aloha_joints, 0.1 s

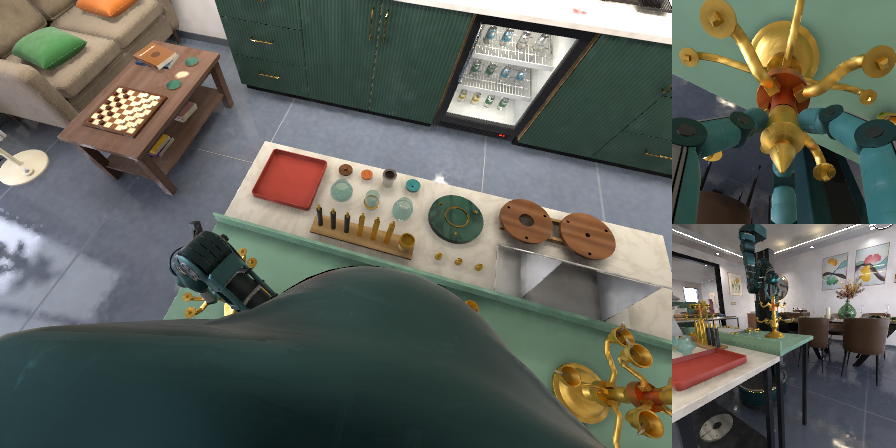R joints -67 5 121 15 -88 162, 198 345 1038, 0 0 -100, -1 -100 0, 27, tips 0 -23 152, 19 11 152, -18 10 152. Torso joints 844. Base. Camera 90 18 1719, 44 13 -89, 28 -96 0
[-1.164, 0.090, 2.113, 0.254, -1.544, 2.824, 0.18, 0.000, -0.023, 0.152, 0.019, 0.011, 0.152, -0.018, 0.010, 0.152, 0.844, 0.000, 0.000, 0.000]

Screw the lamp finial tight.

[-1.195, 0.083, 2.125, 0.152, -1.523, 2.953, 0.08, 0.000, -0.011, 0.147, 0.003, 0.002, 0.144, -0.003, 0.001, 0.144, 0.844, 0.000, 0.000, 0.000]
